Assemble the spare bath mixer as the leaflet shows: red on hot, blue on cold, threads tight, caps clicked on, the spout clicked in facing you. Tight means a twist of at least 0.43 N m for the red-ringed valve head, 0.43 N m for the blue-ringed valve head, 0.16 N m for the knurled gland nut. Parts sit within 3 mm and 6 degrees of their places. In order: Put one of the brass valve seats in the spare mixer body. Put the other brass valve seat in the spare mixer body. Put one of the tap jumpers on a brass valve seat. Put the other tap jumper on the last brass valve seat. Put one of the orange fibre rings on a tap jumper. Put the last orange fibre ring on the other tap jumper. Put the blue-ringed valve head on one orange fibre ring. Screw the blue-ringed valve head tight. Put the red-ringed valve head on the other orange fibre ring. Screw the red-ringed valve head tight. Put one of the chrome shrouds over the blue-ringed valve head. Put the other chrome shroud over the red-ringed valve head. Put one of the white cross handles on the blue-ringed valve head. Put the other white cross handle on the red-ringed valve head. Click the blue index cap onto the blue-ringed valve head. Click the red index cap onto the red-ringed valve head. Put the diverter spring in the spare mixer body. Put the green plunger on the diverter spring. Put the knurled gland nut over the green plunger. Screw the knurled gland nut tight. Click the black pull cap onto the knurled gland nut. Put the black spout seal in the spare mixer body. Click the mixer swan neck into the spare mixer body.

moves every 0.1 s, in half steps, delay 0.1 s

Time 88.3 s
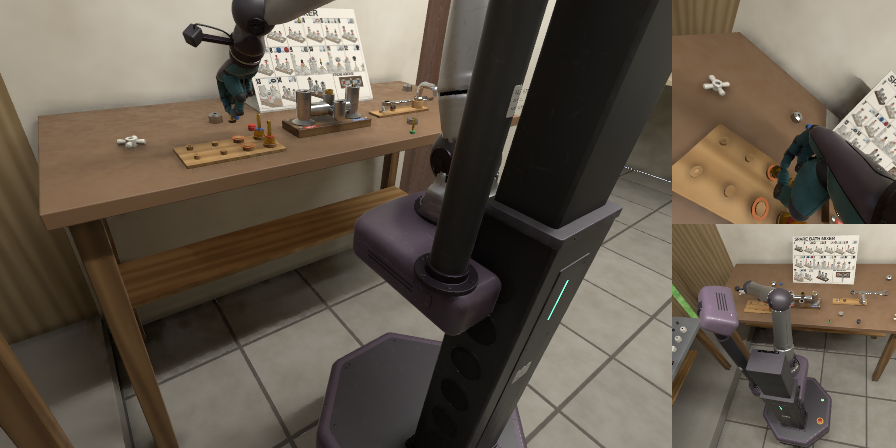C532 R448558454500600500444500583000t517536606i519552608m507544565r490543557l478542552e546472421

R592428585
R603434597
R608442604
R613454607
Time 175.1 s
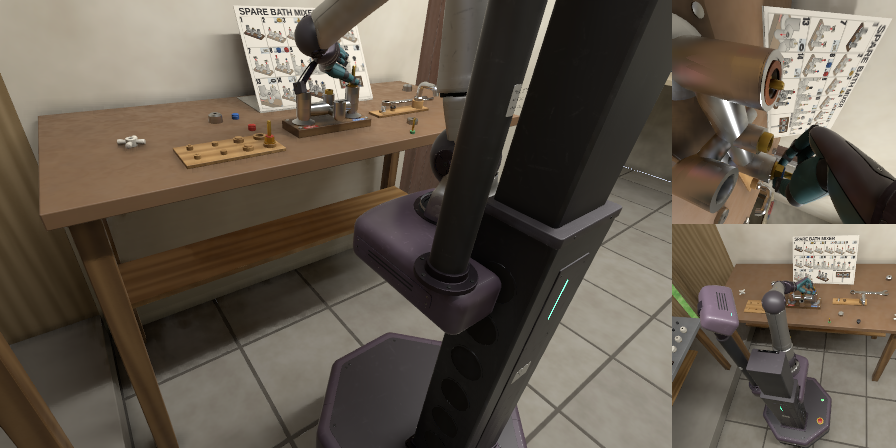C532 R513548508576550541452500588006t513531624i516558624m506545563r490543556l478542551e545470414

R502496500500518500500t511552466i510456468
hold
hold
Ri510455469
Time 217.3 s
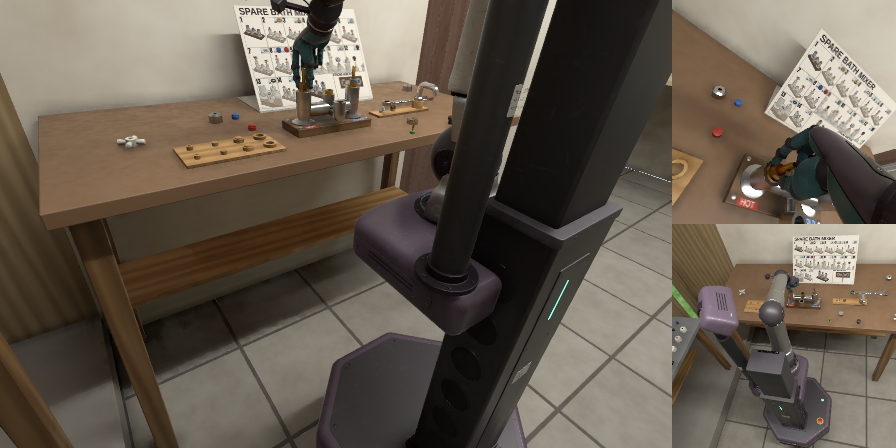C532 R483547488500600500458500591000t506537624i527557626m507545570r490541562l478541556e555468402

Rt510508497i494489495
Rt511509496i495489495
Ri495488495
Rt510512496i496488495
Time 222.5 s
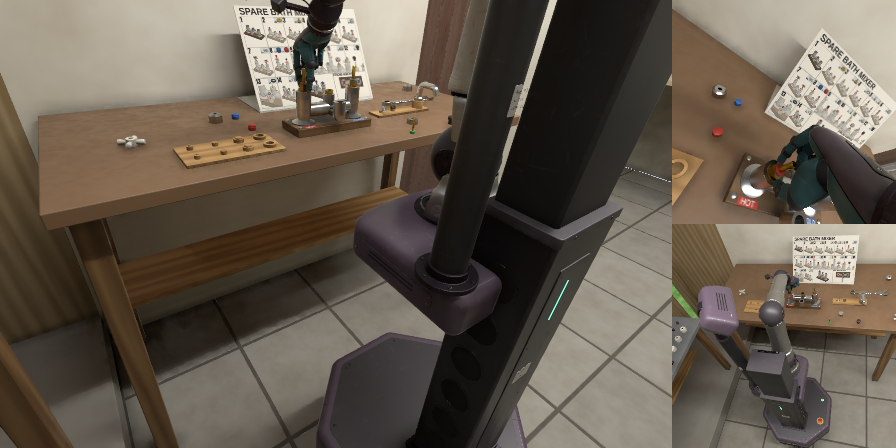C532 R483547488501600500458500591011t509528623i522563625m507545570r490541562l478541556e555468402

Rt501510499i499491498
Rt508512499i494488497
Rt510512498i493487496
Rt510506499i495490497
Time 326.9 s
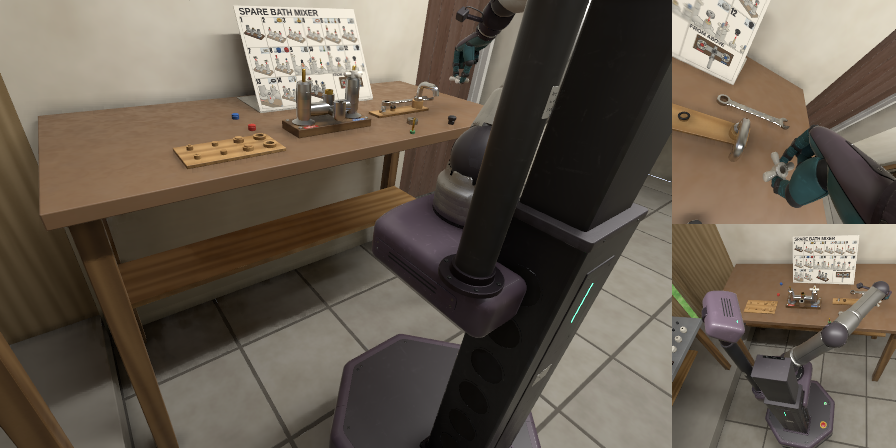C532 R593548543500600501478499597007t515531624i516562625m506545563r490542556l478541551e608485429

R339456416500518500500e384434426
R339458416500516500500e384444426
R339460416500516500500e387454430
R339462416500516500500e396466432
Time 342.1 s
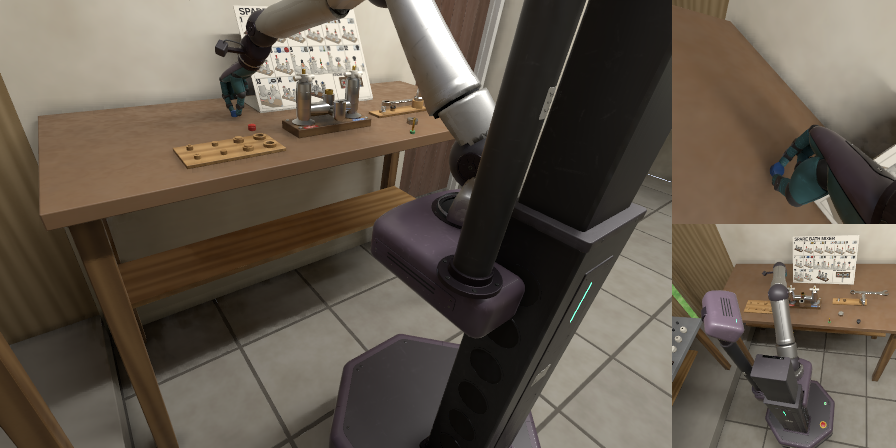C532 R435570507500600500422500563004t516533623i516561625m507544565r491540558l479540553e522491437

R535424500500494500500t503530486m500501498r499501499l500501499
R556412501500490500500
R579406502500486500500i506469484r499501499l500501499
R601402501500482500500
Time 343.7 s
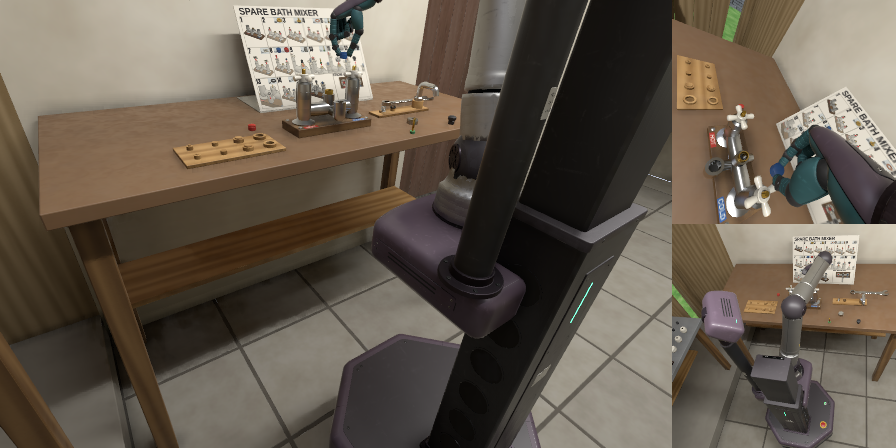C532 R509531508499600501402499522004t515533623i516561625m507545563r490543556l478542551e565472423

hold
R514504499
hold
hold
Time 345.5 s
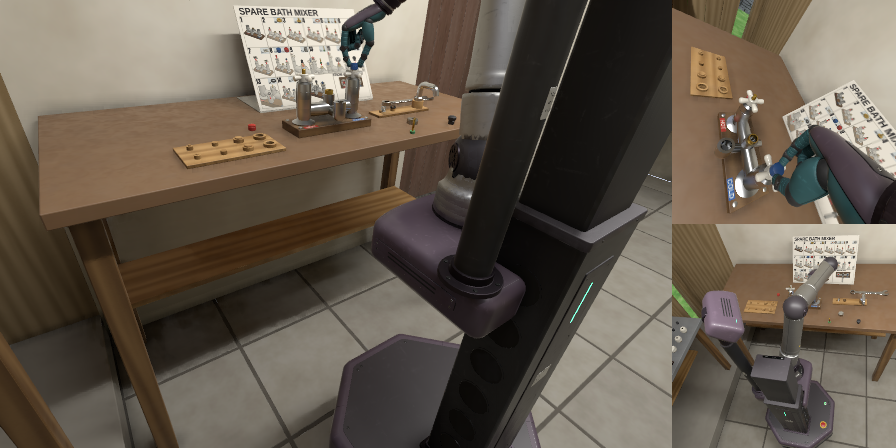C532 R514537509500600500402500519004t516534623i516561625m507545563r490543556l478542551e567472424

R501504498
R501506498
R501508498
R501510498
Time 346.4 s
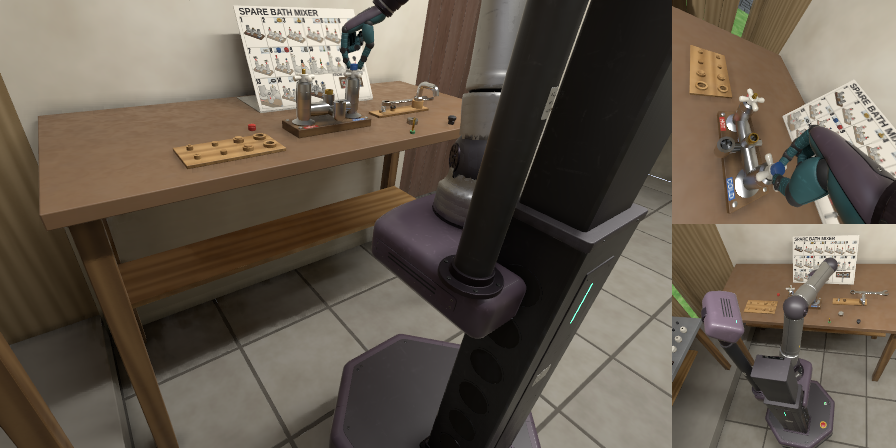C532 R514538509500600501402500519004t516534623i516561625m507545563r490543556l478542551e567472424

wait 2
R501504498t503516495i503484494
R501498498t501500500i500499500
Rt500498500i500502500
Rt500496500i499504500
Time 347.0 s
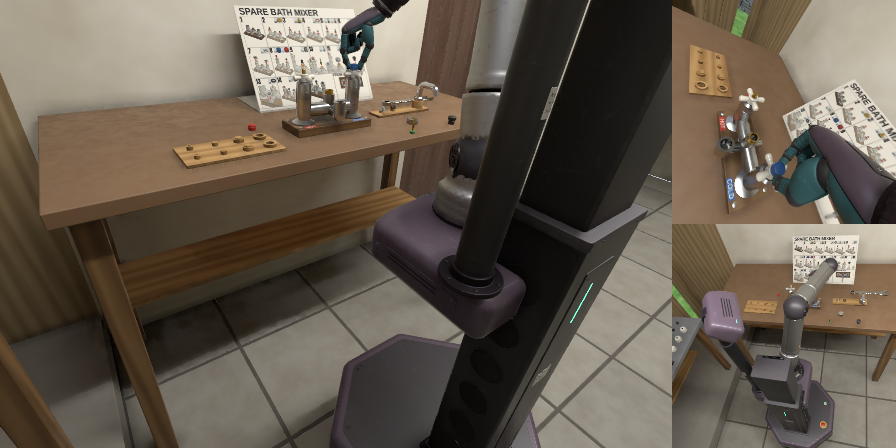C532 R514539509500600501402500519005t515533623i516561625m507545563r490543556l478542551e567472424

R501496498t500492500i500508500m500500502r500499502l500499501
R501492498t500491500i499509500m500500504r500496503l501497503
R501478498t500494501i500505501m500499504r500499505l501498505
R499462496m500500506r500499503
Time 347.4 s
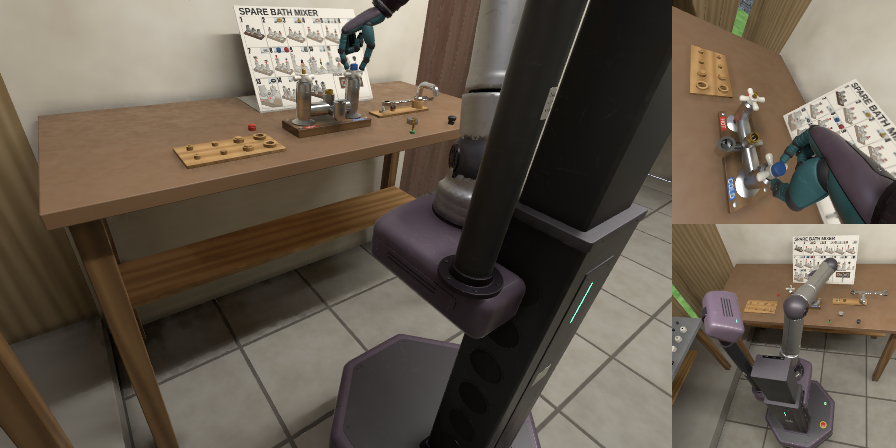C532 R514539509500600500402500519016t515525624i515569625m507545565r490542557l478540552e567472424

R484438491500498502500m500500506r500501505l500500502
R461424482500496502500m500500506r500499505l500500502
R422430467500490500500m500499504
R387452455500486500500m500500502r500500502
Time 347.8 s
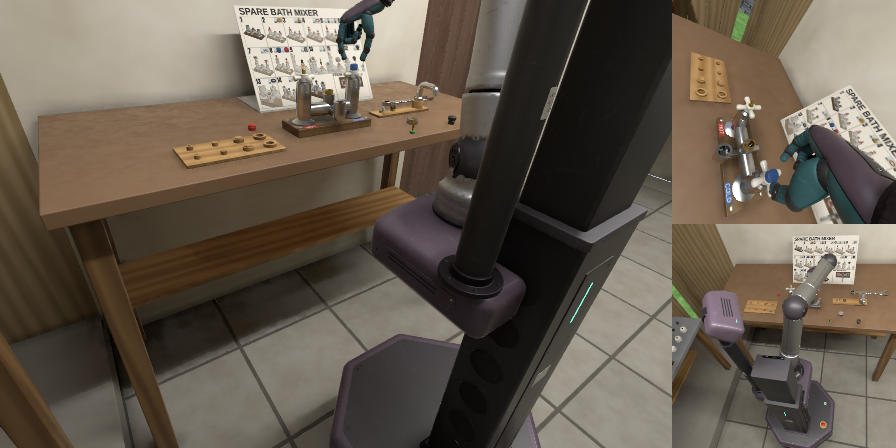C532 R512531508500600500402500518019t515523624i515570626m507544572r490541563l478539556e566472423

R360484444500484500500m500500501r500500501l501500502
R349512441500484500500r500500501
R348534439500484500500
R351550440500484502500l500500501
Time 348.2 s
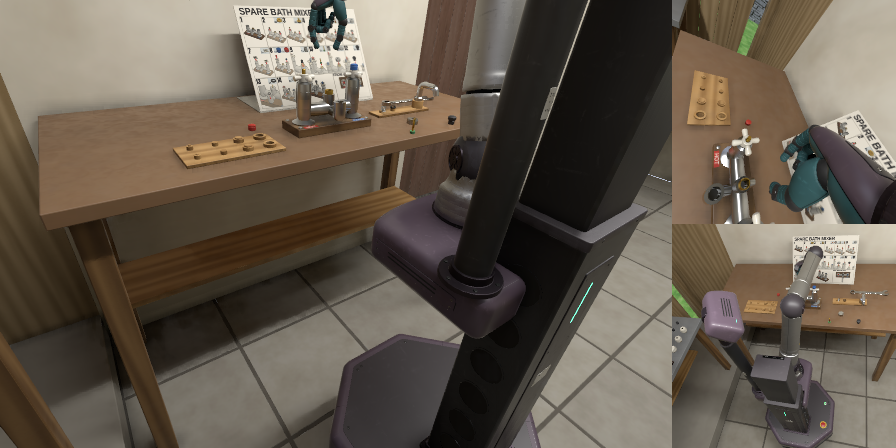C532 R489528500500600500400500509019t515523624i515570626m507544574r490540566l479539559e561473425

R357566441500484502500
R362580444500484502500
R371594448500486502500
R384602451500486502500
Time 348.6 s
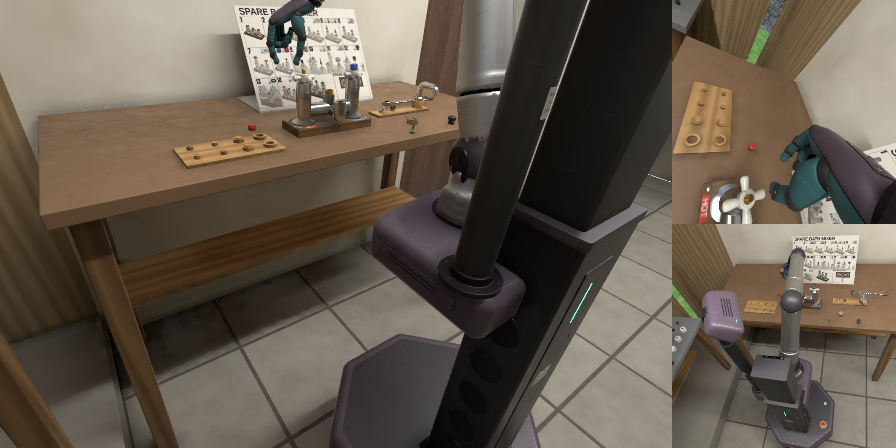C532 R469537492500600500400500502019t515523624i515570626m507544574r490540566l479539559e555475429

R407606460500490502500
R432602471500492500500
R459586481
R479566489
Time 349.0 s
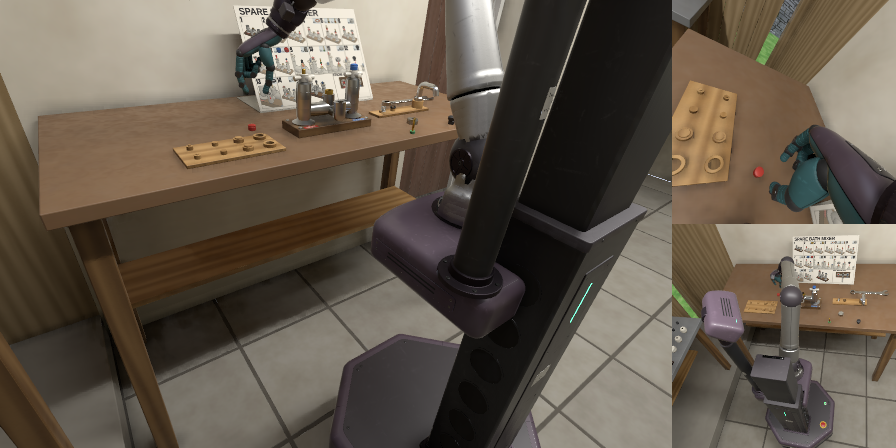C532 R452553485500600500400500495019t515523624i515570626m507544574r490540566l479539559e547480437

R492538494
R499518496
hold
hold
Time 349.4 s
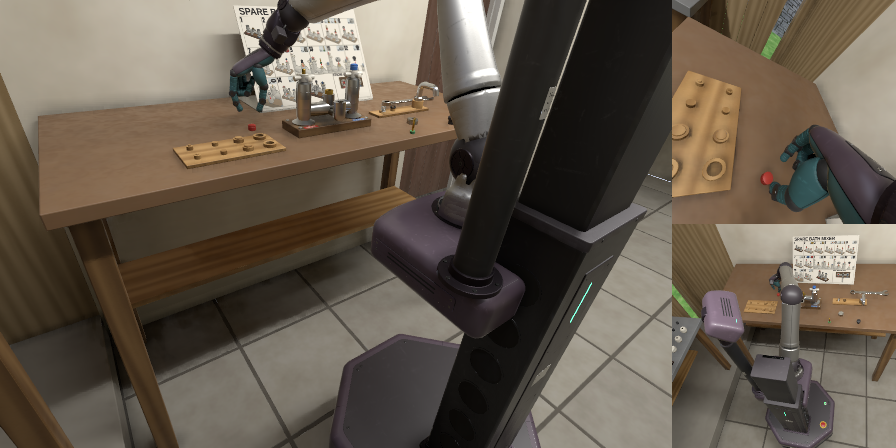C532 R449562484500600500400500494019t515523624i515570626m507544574r490540566l479539559e544482439

R502498500
hold
R502500500
R503514503
R505530505
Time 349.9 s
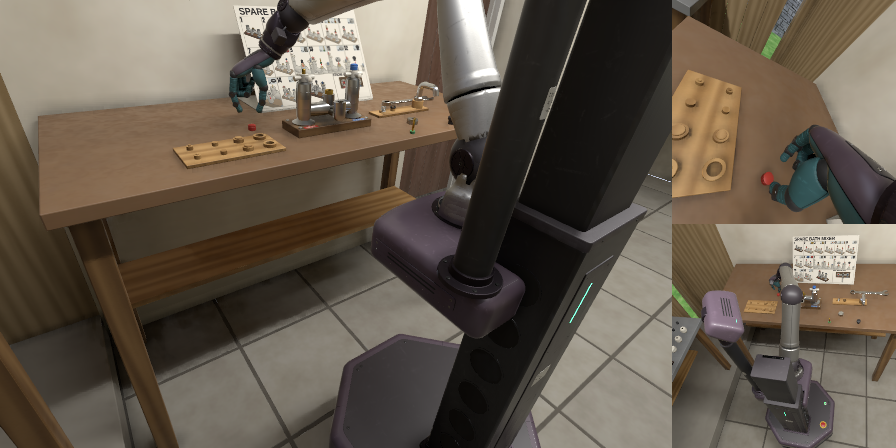C532 R449563484500600500400500494019t515523624i515570626m507544574r490540566l479539559e544482440

R505544505500500502500
R505548503
R504540501
R502530501
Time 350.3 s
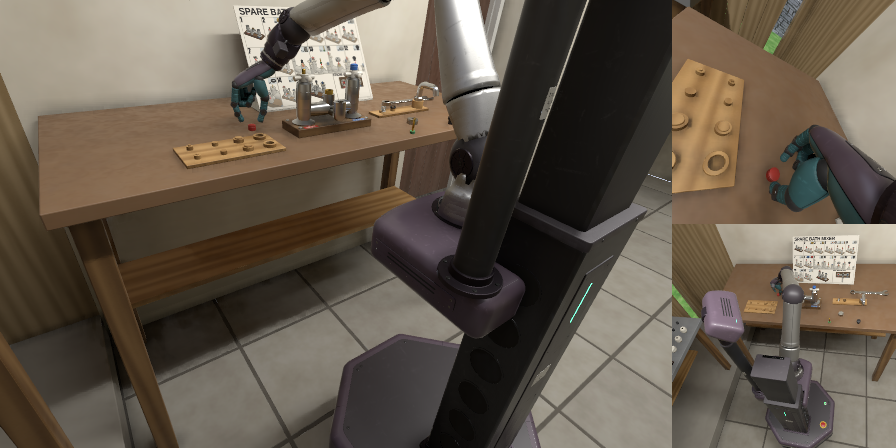C532 R449570484500600500400500494019t515523624i515570626m507544574r490540566l479539559e544483442

hold
R502508500
hold
hold
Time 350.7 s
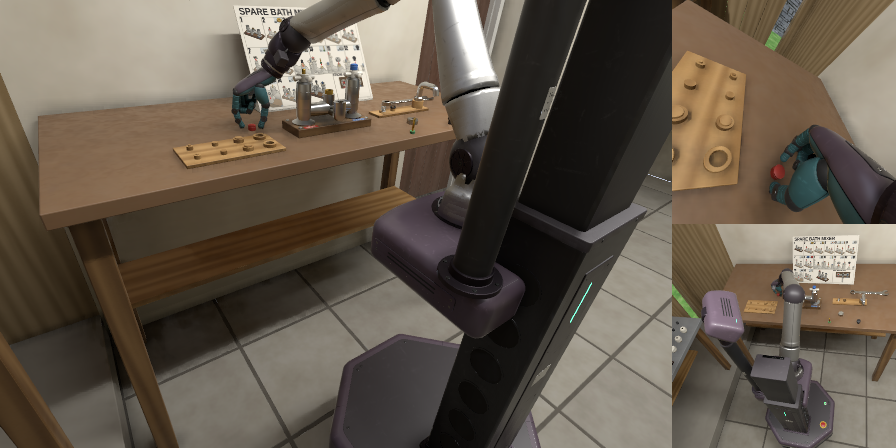C532 R449573485499600500400499494019t515523624i515570626m507544574r490540566l479539559e543485443

hold
Rt500505500i500494500
hold
Rt500505500i500494500
Rt500505500i500494500
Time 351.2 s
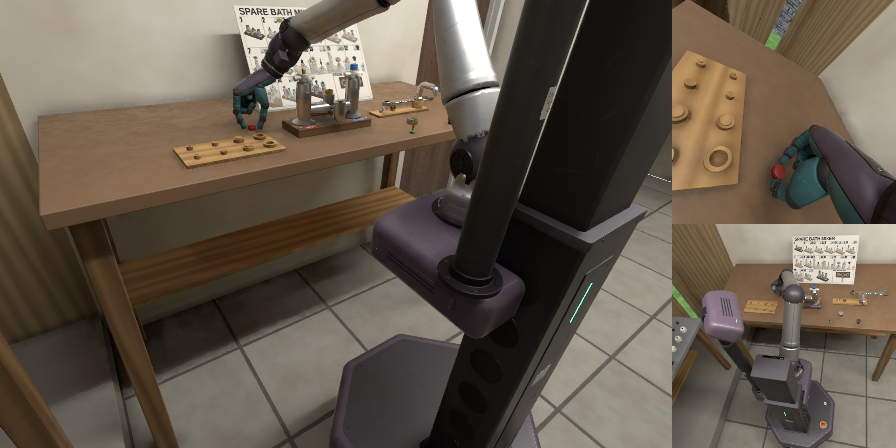C532 R449573485499600500400499494012t515527624i516565626m507544574r490540566l479539559e543485444

Rt500504500i500494500
Rt500504500i501493500
Rt500506498i501492497
Rt502519493i504480492m500500497r500500497l500501498
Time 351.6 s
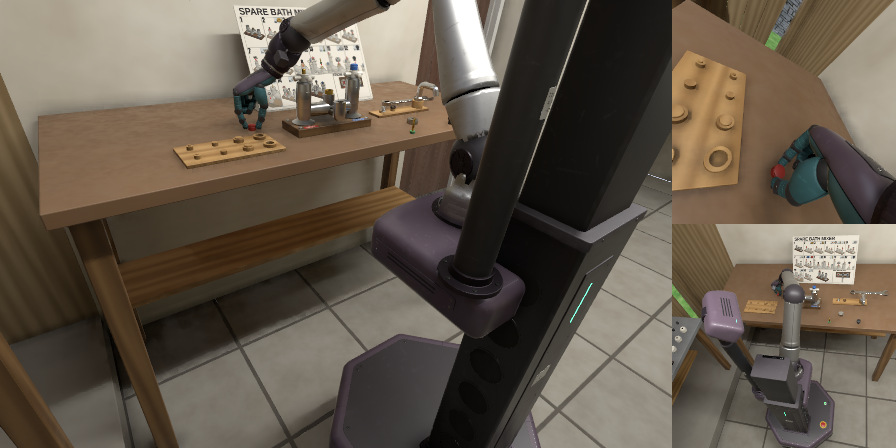C532 R449573485499600500400499494008t515529625i516561627m507544574r490540566l479539559e543485443

Rt504532487i506470485l501500497
Rt505535484i506469483m500500497r500500497l501501497
Ri505468483m500500497r500500497l501501498
Rm500500497r500500497l501500498
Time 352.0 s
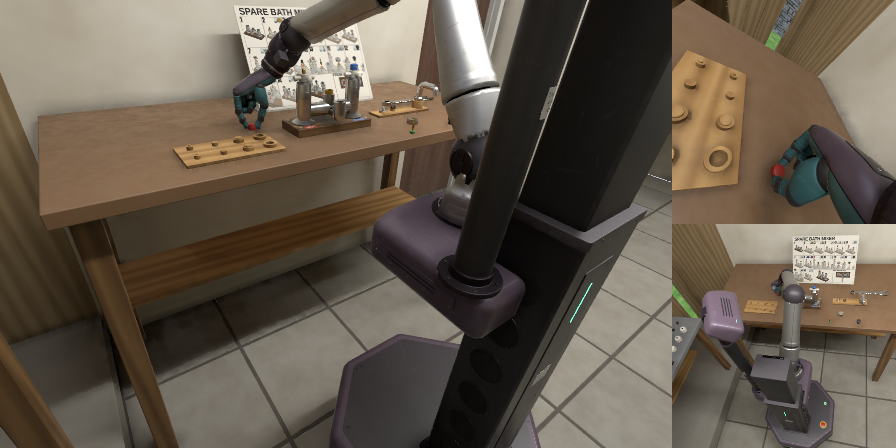C532 R449573485499600500400499494004t515532624i516559625m507544571r490540563l479540556e543485443

Rt504533485m500500497r500500497l500500498
Rm500500497r500500497l500500498
R502494500
R502486500t505533485m500500497r500501497l500501498
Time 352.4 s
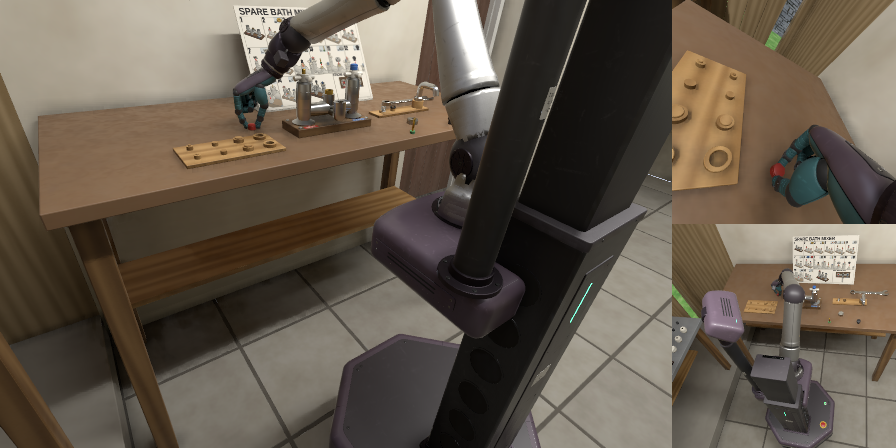C532 R449573485499600500400499494004t515532624i516559625m507544567r490540560l479540554e543485443

R502476500
R504462499m500500497l500501498
R506448499
R510432500m500501498r499501499l500501499
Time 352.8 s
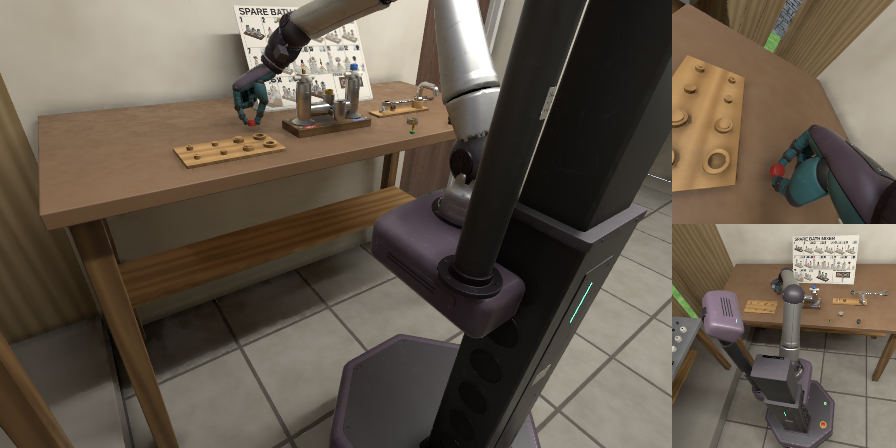C532 R449570485499600500400499494004t514532624i516559625m507544564r490541557l478541552e544484443

R516416500500502500500
R527400502500506500500
R540390503500508500500r500502499
R559380505500512500500
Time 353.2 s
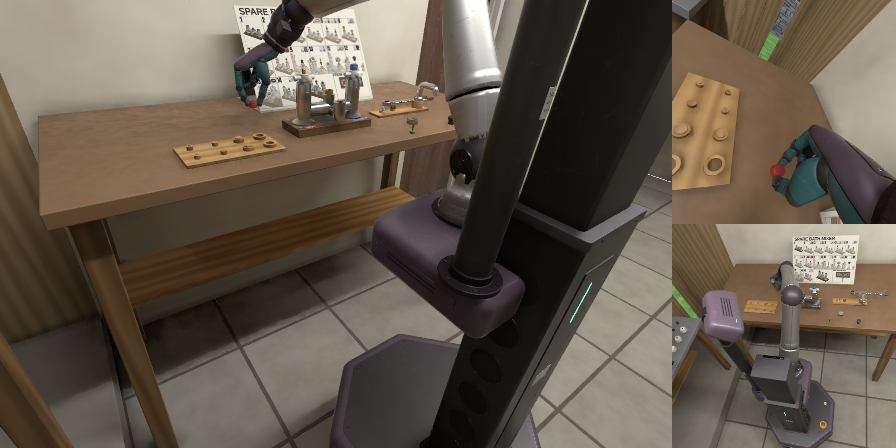C532 R452557485499600500400499496005t514532624i516559625m507545563r490542556l478542551e546481438

R577376505500516500500
R600380507500520500500
R616392506500524498500
R621420509500524498500
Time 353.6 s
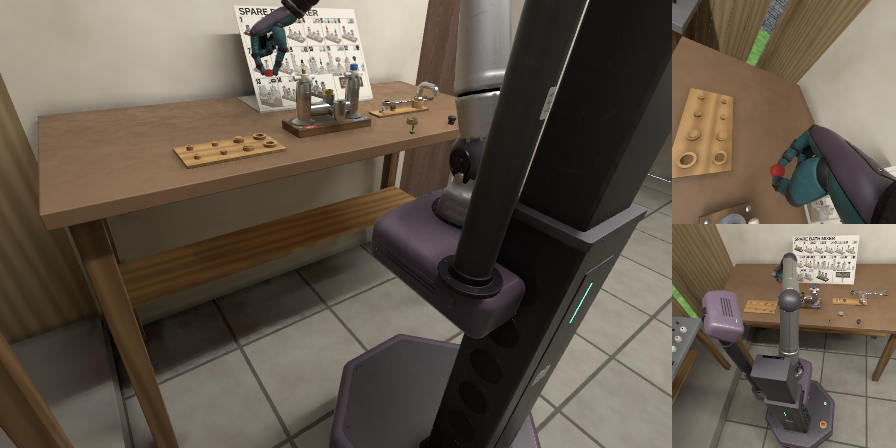C532 R467536486499600501400499506005t514532624i516559625m507545563r490543556l478542551e556473425

R612452507498524499500
R585488505498518500500
R556512501
R529518501500506500500
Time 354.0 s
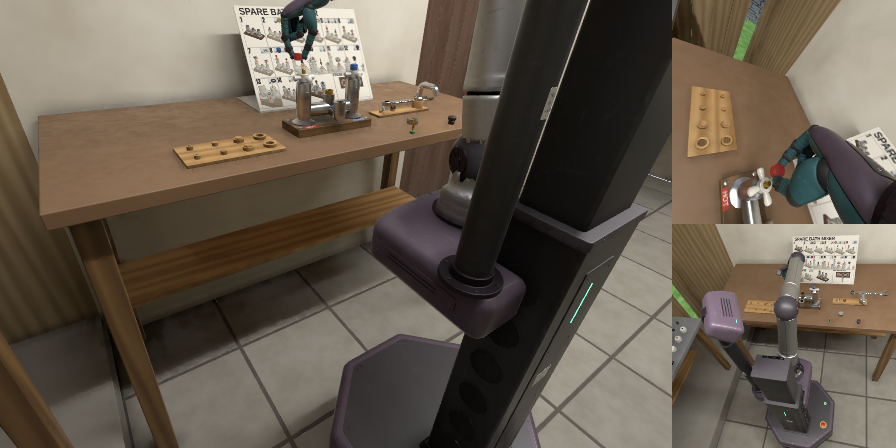C532 R481531487499600500401499517005t514532624i516559625m507545563r490543556l478542551e561470417

hold
R506500501
R504496499500500498500t506533485
hold
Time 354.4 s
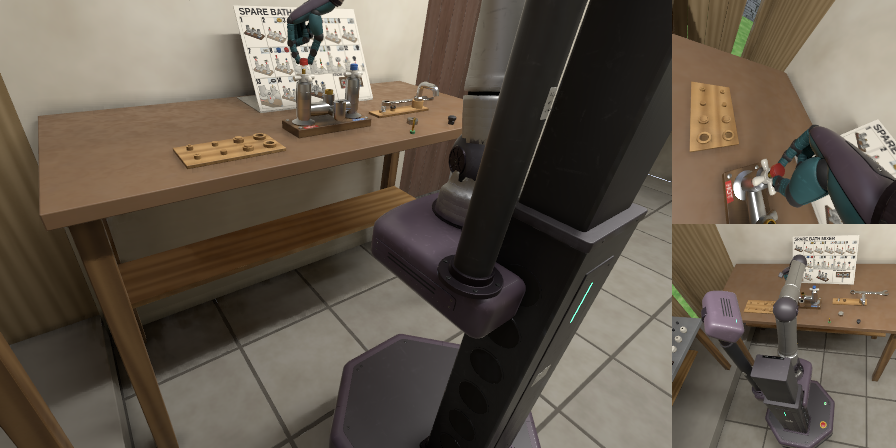C532 R483533487499600500402499518005t514532624i516559625m507545563r490543556l478542551e562470415

hold
hold
R502498500
R502500501
R502504501
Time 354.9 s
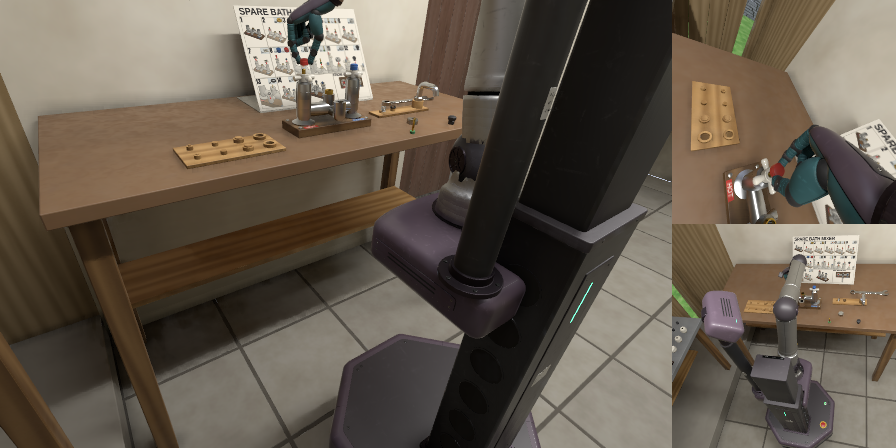C532 R483533487500600500402500518005t516532624i516559625m507545563r490543556l478542551e562470415

R502508501
R502510501
R502510500
R502510500
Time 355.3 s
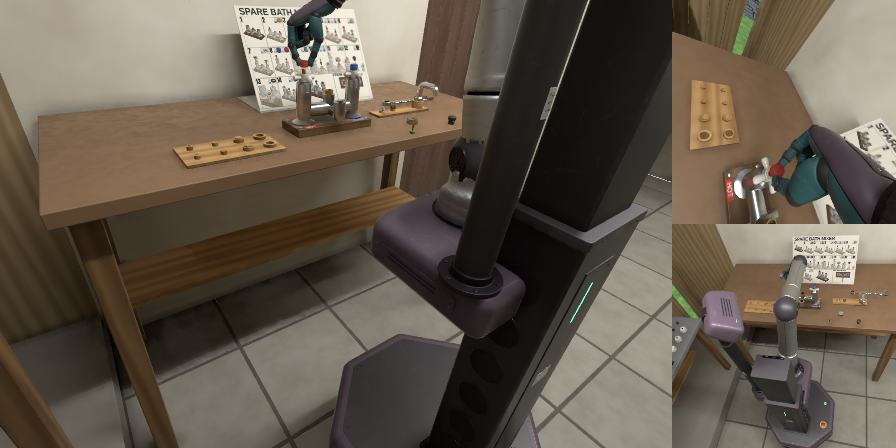C532 R483535488500600500402500518005t516532624i516559625m507545563r490543556l478542551e562470416

R501508498
R502508500
R504508499
R504508499
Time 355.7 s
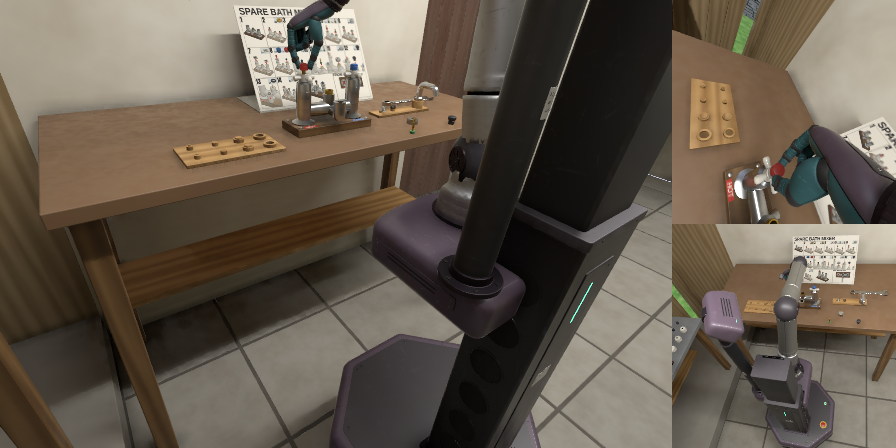C532 R483537488500600500402500518005t516532624i516559625m507545563r490543556l478542551e562470416

R503504497
R503504497
R503504497
R503504497
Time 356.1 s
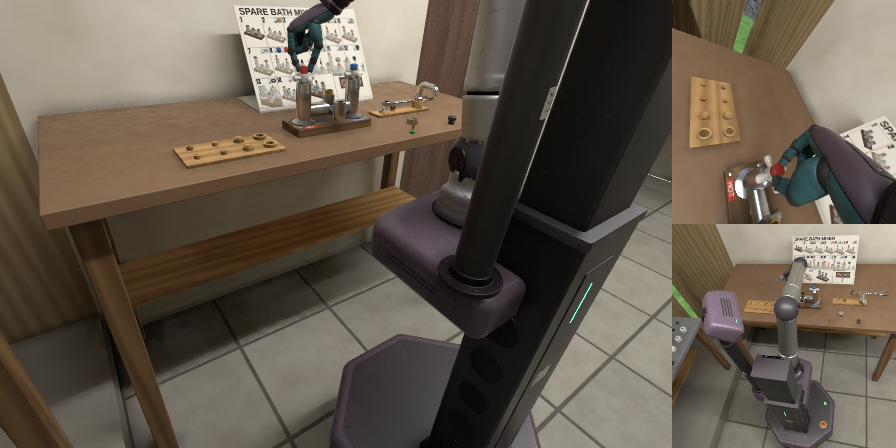C532 R483538488500600500402500518005t516532624i516559625m507545563r490543556l478542551e562470416

R503506497500500500500
R503508497
R503510497
R503512497
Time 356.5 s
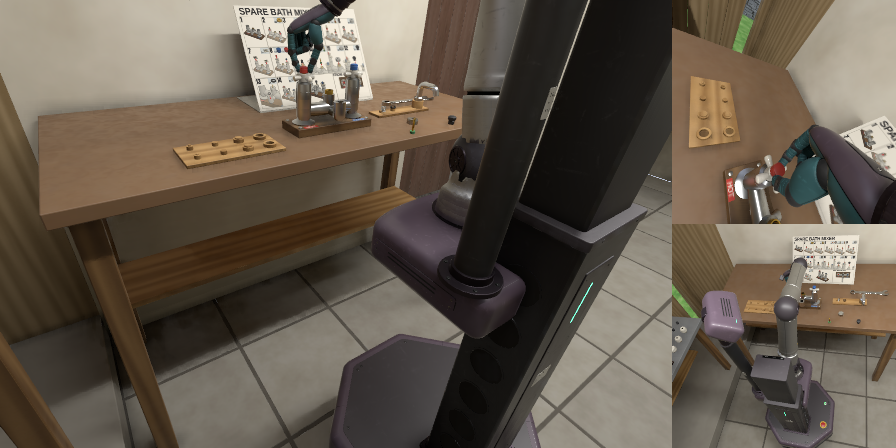C532 R483538488500600500402500518004t516532624i516559625m507545563r490543556l478542551e562470416

R503512497
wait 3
R503504497t503517494i503483493
R503498497t501500500i500499500
Rt500498500i500502500
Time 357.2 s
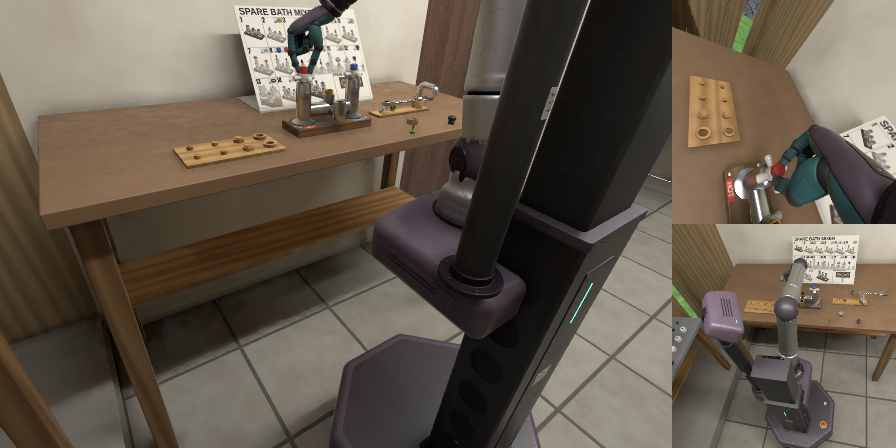C532 R483539488500600500402499518005t515533624i516560625m507545563r490543556l478542551e562470416

Rt500496500i500503500
R503496497t500492500i500508499m500500502r500499502l500499501
R501490498t500492500i499508499m500498506r500496504l501498505
R501478498t500495501i499506500m500499504r500499505l500499503
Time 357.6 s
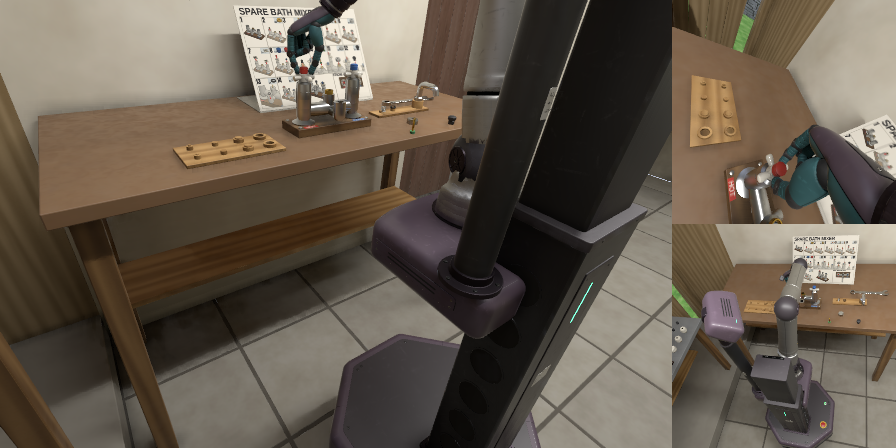C532 R483539488500600500402500518011t515528624i516564625m507545563r490543556l478542551e562470416

R504462501t500499501i500502501m499500506r500499503l501499506
R519438512500504500500m499500506r500501504l500499504
R538422530500508500500t500501500i500499500m500500502
R571428557500514500500m500500502r500501503
